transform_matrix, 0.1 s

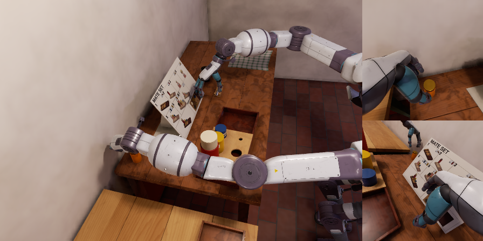R 838 -208 149, -9 14 -99, 82 57 1, 92, tips 21 2 153, 30 114 155, 6 114 155. L 1120 251 131, 4 -42 -91, -99 -10 1, 74, tips 22 -11 153, 30 -105 154, 6 -105 154. Base. Camera 525 887 1027, 31 -66 -69, -94 -31 -13
right matrix: -0.559 0.824 -0.091 0.838 0.812 0.566 0.143 -0.208 0.170 0.006 -0.985 0.149; gripper: 0.092; thumb: 0.021 0.002 0.153; index: 0.030 0.114 0.155; middle: 0.006 0.114 0.155
left matrix: 0.094 -0.995 0.036 1.120 -0.902 -0.101 -0.419 0.251 0.421 0.007 -0.907 0.131; gripper: 0.074; thumb: 0.022 -0.011 0.153; index: 0.030 -0.105 0.154; middle: 0.006 -0.105 0.154
base: 0.000 0.000 0.000

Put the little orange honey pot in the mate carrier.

right matrix: -0.568 0.819 -0.079 0.856 0.810 0.574 0.119 -0.262 0.142 0.004 -0.990 0.144
left matrix: 0.093 -0.995 0.037 1.120 -0.903 -0.100 -0.418 0.251 0.420 0.005 -0.908 0.131; thumb: 0.022 -0.010 0.153; middle: 0.006 -0.106 0.154
